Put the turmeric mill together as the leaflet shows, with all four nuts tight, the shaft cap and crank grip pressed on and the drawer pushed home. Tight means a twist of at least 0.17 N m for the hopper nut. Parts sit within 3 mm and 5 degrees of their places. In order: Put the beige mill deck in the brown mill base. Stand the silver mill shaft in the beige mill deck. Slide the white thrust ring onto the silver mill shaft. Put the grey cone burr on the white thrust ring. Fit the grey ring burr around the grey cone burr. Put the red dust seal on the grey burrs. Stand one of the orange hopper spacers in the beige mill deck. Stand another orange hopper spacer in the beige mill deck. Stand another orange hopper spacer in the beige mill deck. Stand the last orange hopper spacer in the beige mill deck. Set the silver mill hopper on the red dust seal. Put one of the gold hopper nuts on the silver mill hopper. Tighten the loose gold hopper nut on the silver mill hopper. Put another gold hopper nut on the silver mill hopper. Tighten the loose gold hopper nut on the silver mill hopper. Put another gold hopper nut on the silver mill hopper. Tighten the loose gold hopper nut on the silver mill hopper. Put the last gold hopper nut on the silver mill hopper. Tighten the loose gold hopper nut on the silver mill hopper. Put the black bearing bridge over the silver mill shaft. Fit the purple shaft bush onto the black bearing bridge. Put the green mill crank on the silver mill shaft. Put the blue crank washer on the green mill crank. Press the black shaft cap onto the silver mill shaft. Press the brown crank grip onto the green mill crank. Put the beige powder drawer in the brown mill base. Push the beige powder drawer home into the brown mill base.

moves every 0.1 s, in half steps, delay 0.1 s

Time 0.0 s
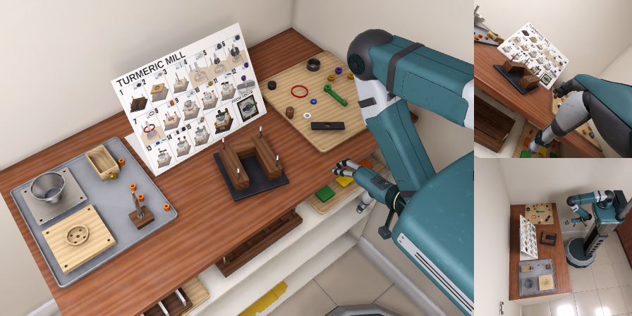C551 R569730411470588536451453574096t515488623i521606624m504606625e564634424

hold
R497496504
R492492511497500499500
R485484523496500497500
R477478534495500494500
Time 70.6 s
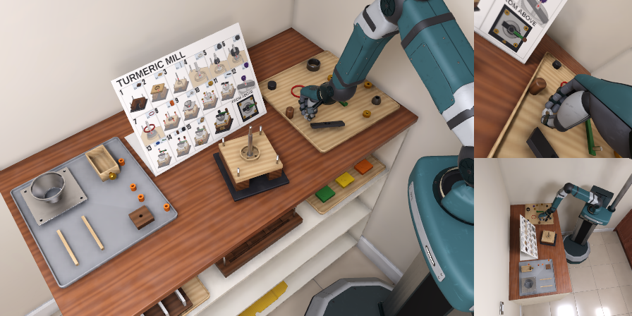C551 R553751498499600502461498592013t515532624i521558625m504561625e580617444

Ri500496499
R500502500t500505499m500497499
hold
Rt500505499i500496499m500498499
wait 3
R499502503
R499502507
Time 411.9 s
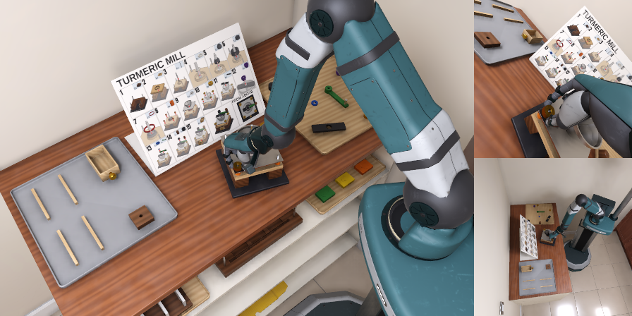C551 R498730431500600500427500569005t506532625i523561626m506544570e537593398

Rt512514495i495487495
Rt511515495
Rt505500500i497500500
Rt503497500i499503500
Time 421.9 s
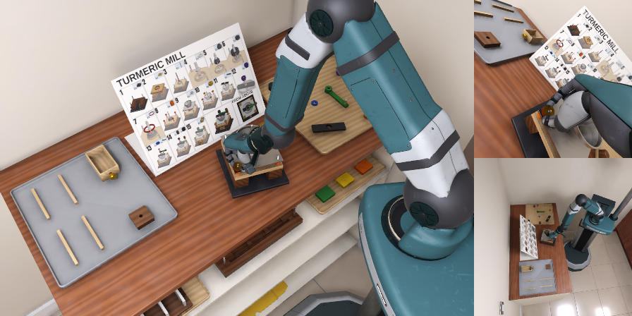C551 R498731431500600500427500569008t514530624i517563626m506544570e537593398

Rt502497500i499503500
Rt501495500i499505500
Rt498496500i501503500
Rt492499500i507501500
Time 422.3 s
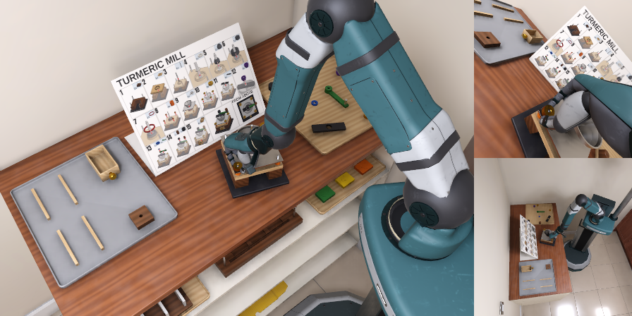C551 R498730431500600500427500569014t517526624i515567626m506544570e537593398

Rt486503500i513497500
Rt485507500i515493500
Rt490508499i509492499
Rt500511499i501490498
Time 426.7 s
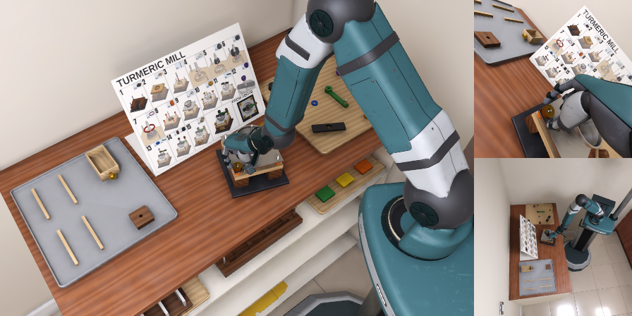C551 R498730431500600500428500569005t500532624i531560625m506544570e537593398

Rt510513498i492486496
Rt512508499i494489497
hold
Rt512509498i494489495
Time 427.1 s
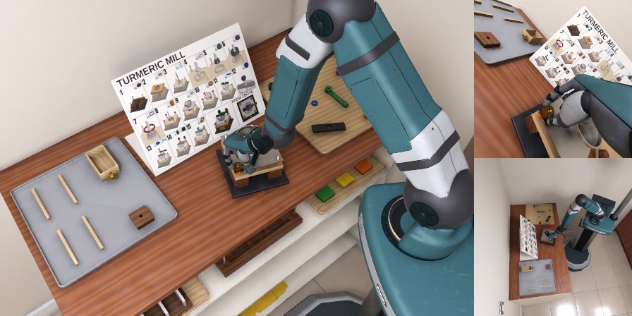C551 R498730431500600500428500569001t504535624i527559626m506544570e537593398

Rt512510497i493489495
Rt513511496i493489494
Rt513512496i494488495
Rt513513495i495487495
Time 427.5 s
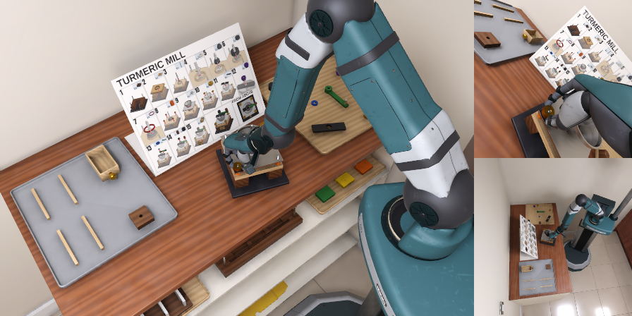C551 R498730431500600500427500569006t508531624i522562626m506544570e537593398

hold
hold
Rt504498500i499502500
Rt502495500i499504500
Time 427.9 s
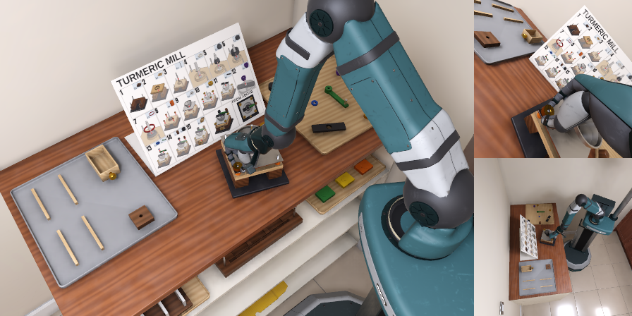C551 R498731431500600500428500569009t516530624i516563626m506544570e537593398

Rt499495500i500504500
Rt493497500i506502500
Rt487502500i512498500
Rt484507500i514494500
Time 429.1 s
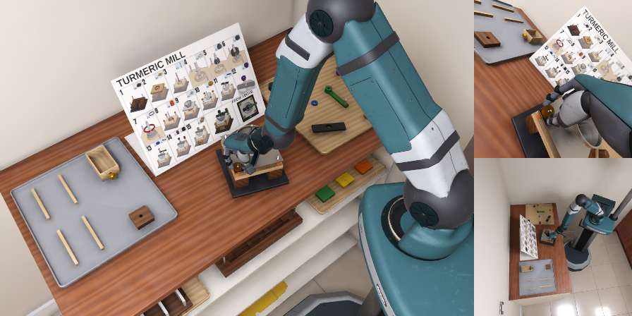C551 R498730431500600500428500569002t504534625i527559626m506544570e537593398

Rt512510496i493489495
Rt512512496i493488495
Rt512513495i494487495
hold
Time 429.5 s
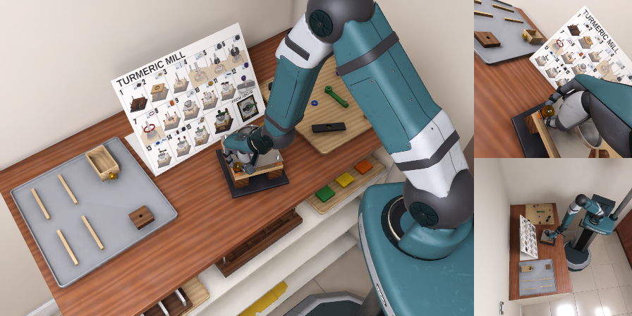C551 R498731431500600500427500569008t510530624i520562626m506544570e537593398

Rt509515495
Rt503499500i498501500
Rt502496500i499504500
Rt500496500i499504500
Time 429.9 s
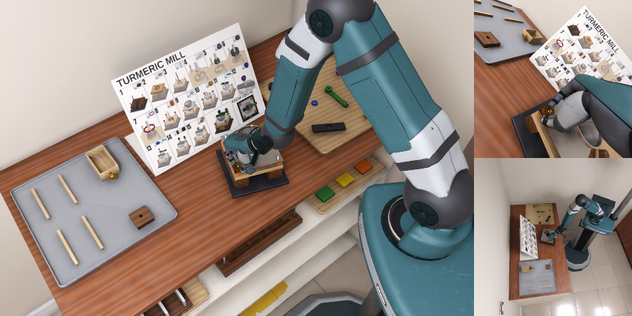C551 R498731431500600500427500569010t516529624i515564626m506544570e537593398

Rt496497500i504503500
Rt489500500i510500500
Rt484505500i514495500
Rt486507500i513493500
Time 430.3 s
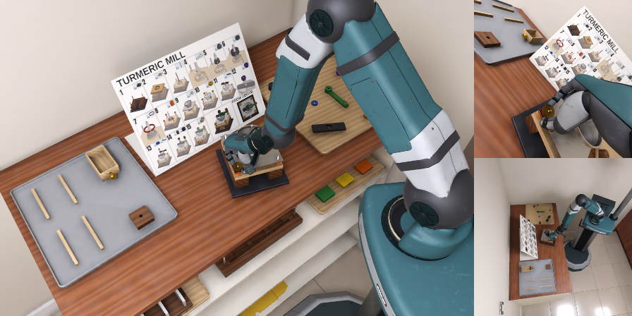C551 R498731431500600500428500569015t510526624i521567626m506544570e537593398

Rt494509499i506491499
Rt504512499i498489498
Rt510514498i492486496
Rt512509499
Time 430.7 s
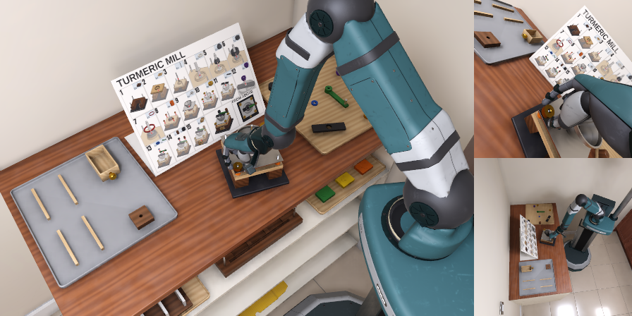C551 R498730431500600500428500569000t502535624i530558625m506544570e537593398

Rt512508499
Ri495490496
Rt511509497i494489495
Rt512510497i494489495
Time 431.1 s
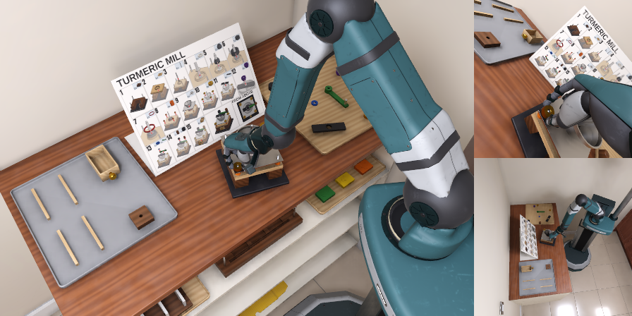C551 R498730431500600500427500569003t505533625i526559626m506544570e537593398

Rt512511496i493488495
Rt512513496
Rt511514495i496487495
Ri498486495
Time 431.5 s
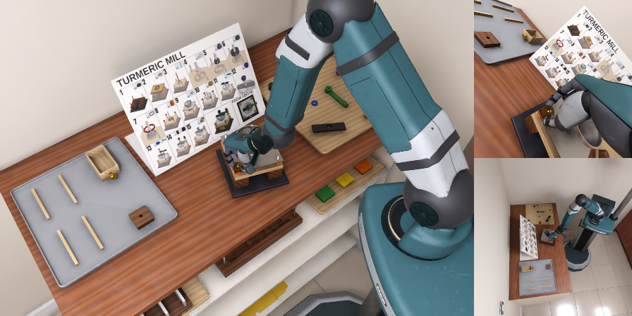C551 R498730431500600500427500569008t512530625i519562626m506544570e537593398

Rt504500500i497500500
Rt502497500i498503500
Rt501495500i499504500
Rt498496499i501503499
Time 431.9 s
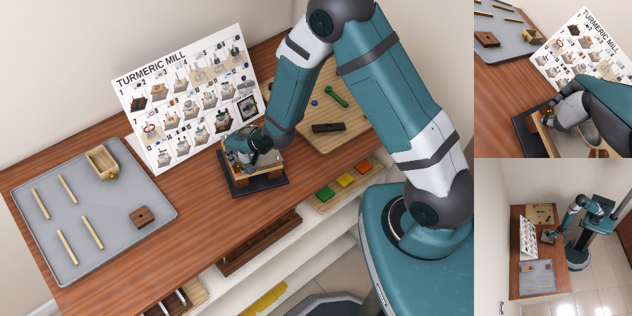C551 R498730431500600500427500569011t516528625i515565626m506544570e537593398

Rt492498499i507501499
Rt486503500i513497500
Rt485507500i514494500
Rt490508500i509492500
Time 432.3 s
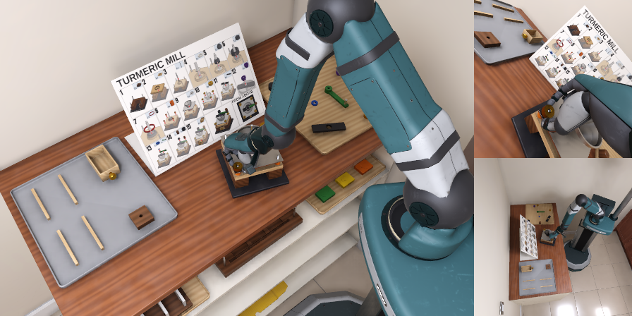C551 R498731431500600500428500569013t507526624i525566626m506544570e537593398

Rt500511500i501490499
Rt508513499i494487497
Rt511514498i492486496
Rt512508499i494489497
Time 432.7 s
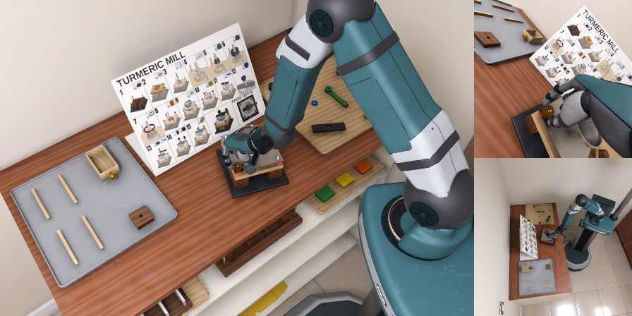C551 R498730431500600500428500569000t502535624i529558626m506544570e537593398

Ri495490496
Rt512508498i494489495
Rt512509497i493489495
Rt513510496i493489495
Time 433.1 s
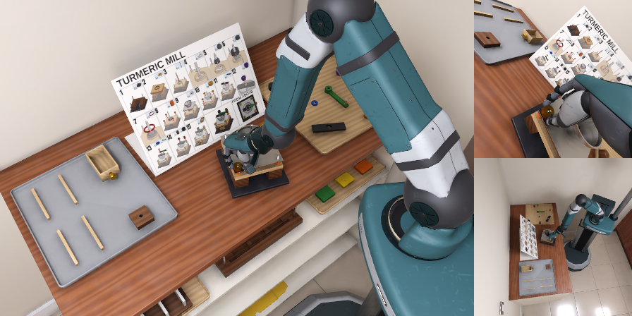C551 R498730431500600500428500569003t505533625i526560626m506544570e537593398

Rt513512496i494488495
Rt512513496i495487495
Rt511515495
hold
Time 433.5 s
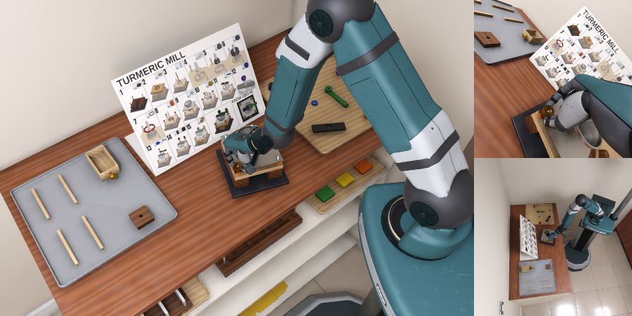C551 R498731431500600500427500569008t512530625i517563626m506544570e537593398

Rt504498500i498501500
Rt503495500i499504500
Rt500495500
R500500500t495497499i505502499
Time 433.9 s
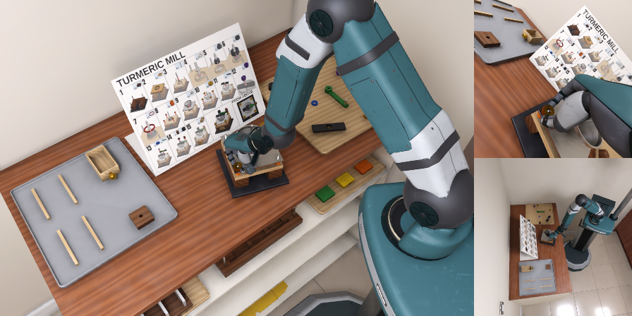C551 R498731431500600500427500569013t517527625i515566626m506544570e537593398

Rt488501500i511499500
Rt484506500i514495500
Rt487508500i511493500
Rt496510499i504491499
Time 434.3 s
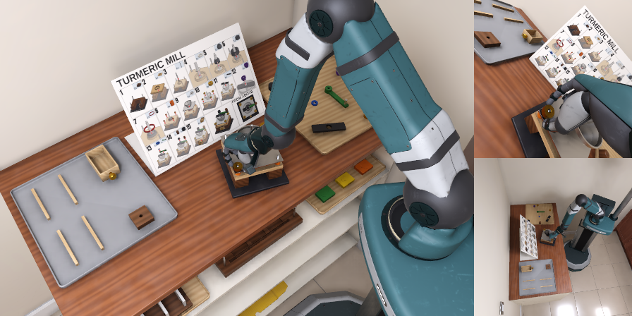C551 R498731431500600500427500569011t503528625i527565626m506544570e537593398

Rt505512499i497488498
Rt511514498i493486496
Rt512508500i494489497
Rt511508499i494490496
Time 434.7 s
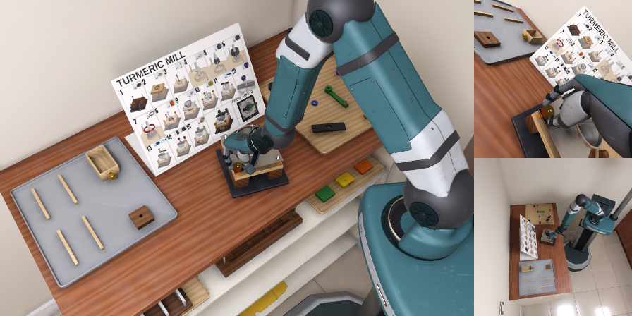C551 R498731431500600500428500569000t503535624i528558626m506544570e537593398

Rt511508498
Rt512509497i494490495
Rt512510496i493489495
Rt513511496
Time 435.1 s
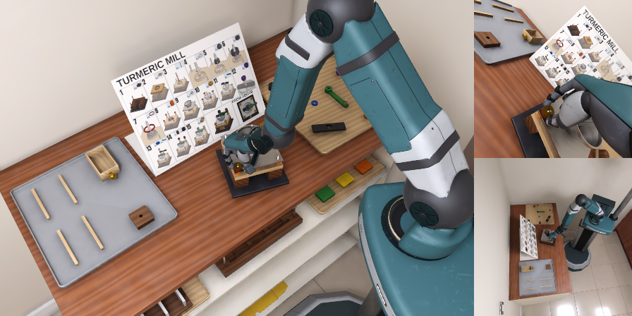C551 R498731431500600500427500569004t506533624i525560626m506544570e537593398

Rt512513496i494488495
Rt511514495
hold
Rt504499500i498500500
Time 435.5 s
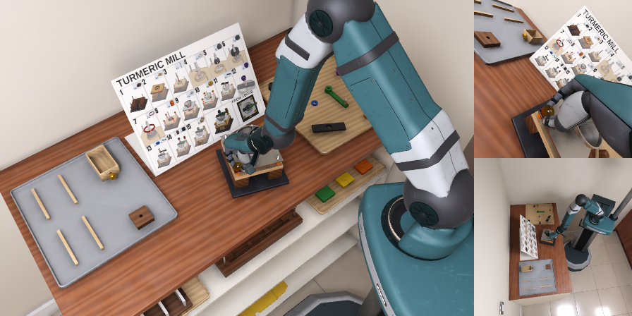C551 R498731431500600500427500569009t514530624i517563626m506544570e537593398

Rt502496500i498503500
Rt502495500i499504500
Rt497497500i502503500
Rt490500500i508501500
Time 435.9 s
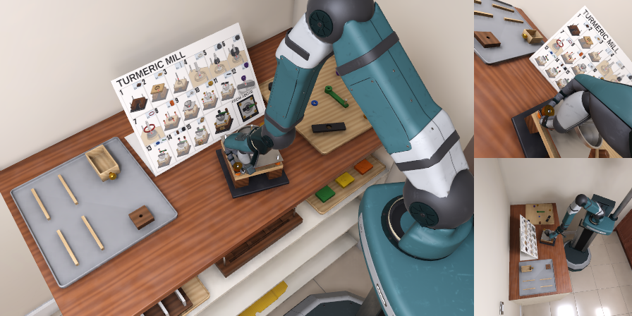C551 R498731431500600500427500569014t517526624i515566626m506544570e537593398

Rt485504500i514496500
Rt485507500i514493500
Rt492509499i508492499
Rt502511499i499489498
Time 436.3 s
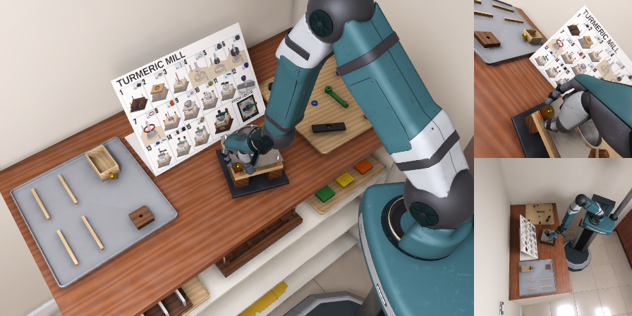C551 R498731431500600500428500569009t501529625i530563626m506544570e537593398

Rt509514498i493486496
Rt511513498i493486496
Rt512508499i494490496
Ri494490496
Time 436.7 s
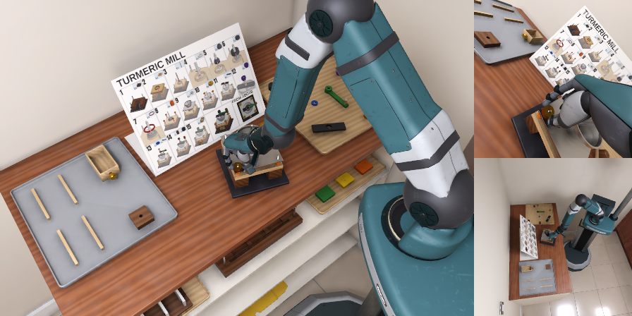C551 R498731431500600500427500569000t502536624i528557626m506544570e537593398

Rt513508498i493490496
Rt512510497i493489495
Rt512511496i493489495
Rt512512496i494488495
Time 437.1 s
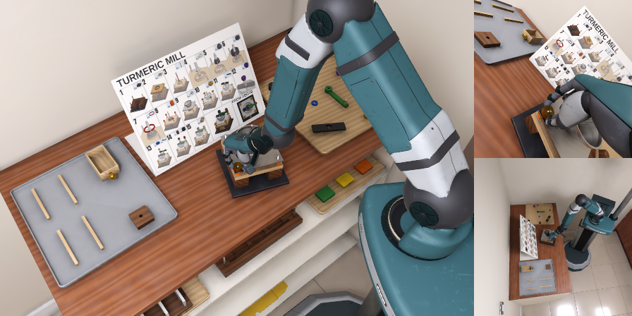C551 R498731431500600500427500569005t507532625i523561626m506544570e537593398

Rt511514495
Rt510515495i498486495
hold
Rt502498500i498502500
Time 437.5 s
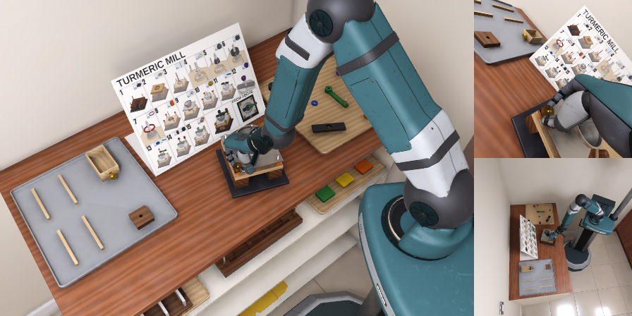C551 R498731431500600500427500569008t515530624i516563626m506544570e537593398

Rt501495500i499505500
Rt499495500i500504500
Rt494497500i506502500
Rt487502500i512498500
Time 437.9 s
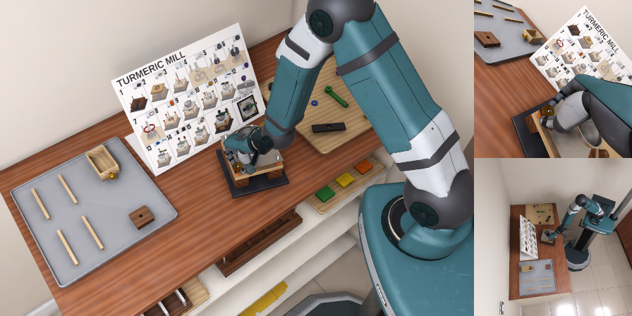C551 R498731431500600500427500569014t516526624i515567626m506544570e537593398

Rt484506500i514494500
Rt488508500i510492500
Rt498510499i503491499
Rt507513499i496488497
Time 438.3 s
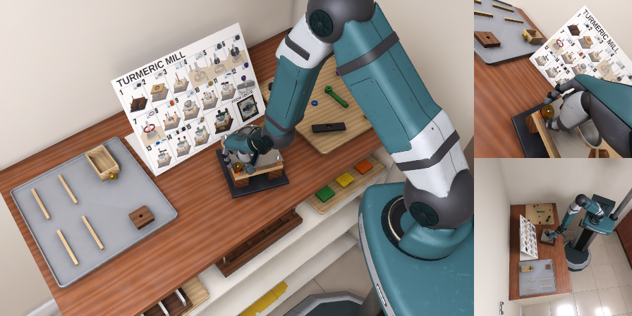C551 R498731431500600500427500569006t500531625i530561626m506544570e537593398

Rt511514498i492486496
Rt512508499i493489496
hold
Rt512508498i495489496
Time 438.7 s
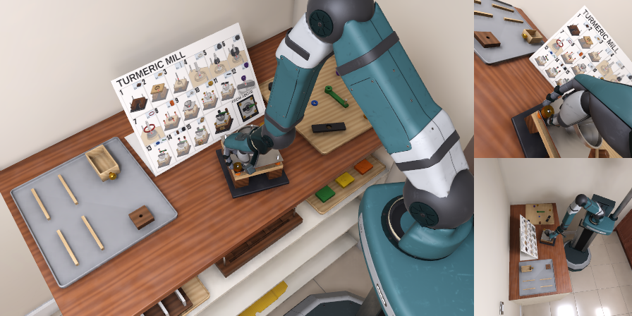C551 R498731431500600500428500569001t503535625i527559626m506544570e537593398

Rt512510497i494489495
Rt513511496i494489495
Rt513512496i493488495
Rt513513496
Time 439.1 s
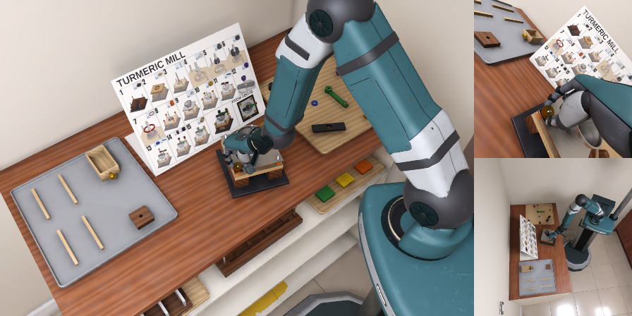C551 R498731431500600500427500569006t507531624i523561626m506544570e537593398

Rt511514495i496486495
Rt509515495
Rt503499499i497501499
Rt502496500i498504500
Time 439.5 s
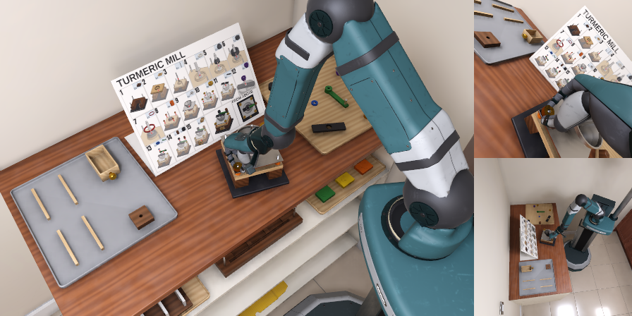C551 R498731431500600500427500569009t516529624i516563626m506544570e537593398

Rt501496500i499504500
Rt496497500i503503500
Rt489500500i510500500
Rt484505500i514496500
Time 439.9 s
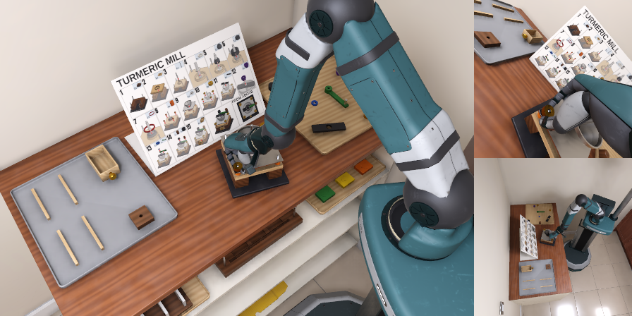C551 R498731431500600500428500569015t515525624i516567626m506544570e537593398

Rt486507500i514493500
Rt494509499i506491499
Rt504512499i498488498
Rt510514498i492486496
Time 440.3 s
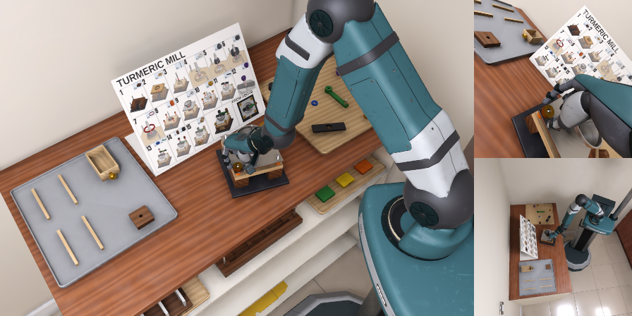C551 R498731431500600500428500569004t500533624i531560626m506544570e537593398

Rt512509499
Rt512508499
Ri494490496
Rt512509498
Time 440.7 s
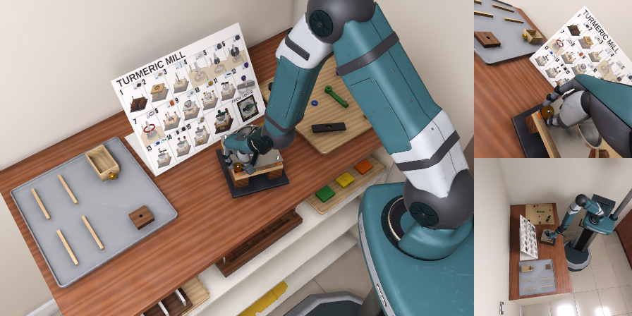C551 R498731431500600500427500569002t504534624i527558626m506544570e537593398

Rt512510497i493489495
Rt513511496
Rt513512496i494488495
Rt512513495i496487495
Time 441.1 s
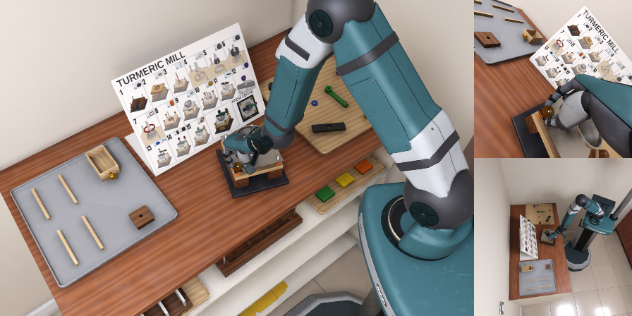C551 R498731431500600500427500569006t508531624i521562626m506544570e537593398

Rt511514495
Rt505499500i497501500
Rt504497500i498503500
Rt504495500i498505500
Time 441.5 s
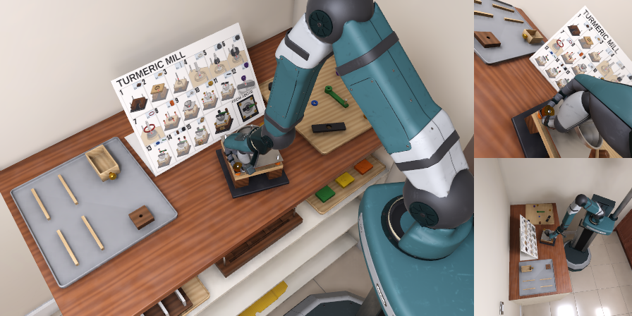C551 R498731431500600500427500569010t513529624i516564626m506544570e537593398

Rt501496500i501503500
Rt493499500i507501500
Rt486503500i513497500
Rt484507500i514493500
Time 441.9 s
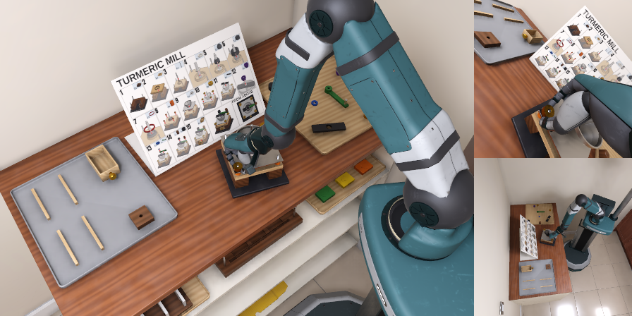C551 R498731431500600500427500569015t512525624i519567626m506544570e537593398

Rt490508500i509492499
Rt500511499i501490498
Rt508514498i494487496
Rt511514498i492486496
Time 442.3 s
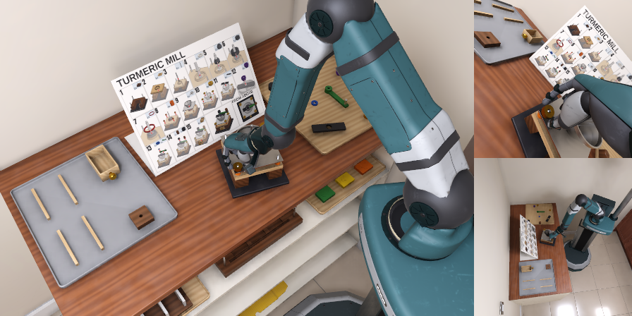C551 R498731431500600500428500569001t501535624i530558625m506544570e537593398

Rt512508499i494490497
hold
Rt512508498i494490496
Rt513509497i494490495
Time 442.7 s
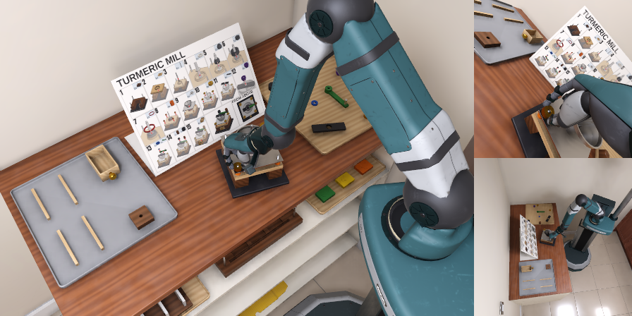C551 R498731431500600500427500569001t503535624i527558626m506544570e537593398

Rt514510497i493490495
Rt514511496i494489495
Rt515512496i495488495
Ri496487496
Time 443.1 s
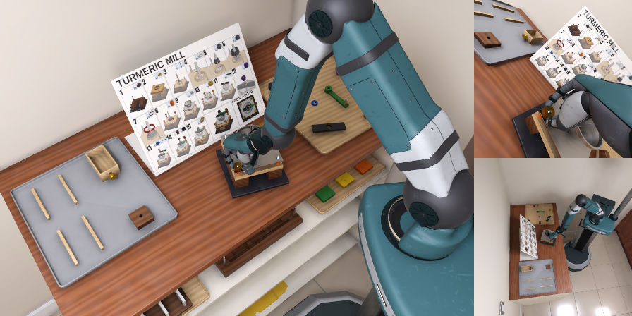C551 R498731431500600500427500569006t506532624i520561626m506544570e537593398

Rt513514496
Rt508511497i499490497
Rt507502499i499498499
Rt507495500i499504500
